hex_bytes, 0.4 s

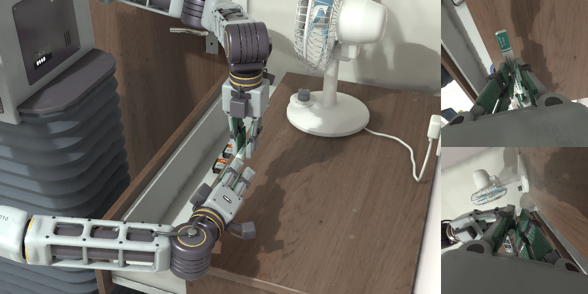R 20 724 950, 38 0 93, -53 82 22, 15. L 37 704 1026, 0 100 1, 93 0 -38, 15. Camera 1770, -1 57 82, 100 2 0

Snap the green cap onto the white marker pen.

801803833800800800FF47F1806805800800800FF2
